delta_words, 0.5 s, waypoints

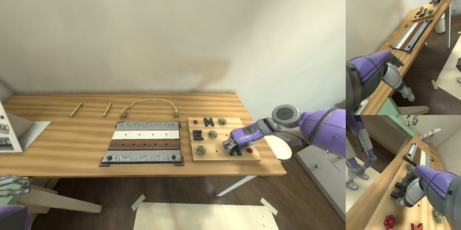R 274 476 242, 0 100 0, -100 0 -1, 40, tips 15 18 124, 24 74 125, 6 74 125, -10 40 59. L -458 391 28, 0 100 0, -50 0 -86, 93, tips 15 8 124, 21 -98 127, 4 -102 125, -12 -103 122. Base. Head 0 47. Camera 500, 0 73 68, 100 0 0

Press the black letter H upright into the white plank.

R left 33 up 38 away 6 close 15t503529492i498486497m499486496r500501498 L right 0 open 1t500500500i500496499m500500500r500500500 B500500500 E500500
